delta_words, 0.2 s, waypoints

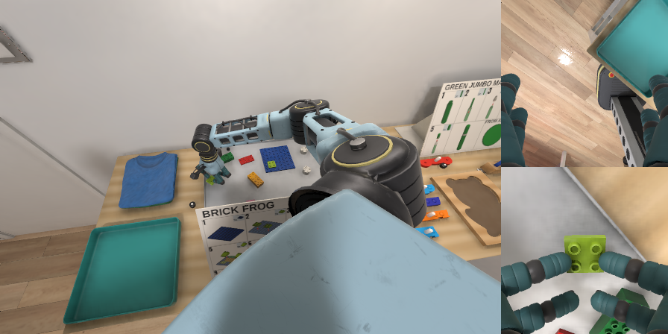R -137 647 402, 0 100 0, -82 0 57, 20, tips 19 -17 109, 19 19 110, -19 13 107, -19 -12 107. L -527 306 -56, 0 100 0, 67 0 74, 112, tips 19 66 131, 19 -66 131, -19 -66 131, -19 66 131. Base. Head -48 55. Camera 676, 0 82 57, 100 0 0

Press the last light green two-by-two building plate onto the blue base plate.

R right 1 up 3 close 15t500504498i500493496m500500500r500500500 L right 0 B500500500
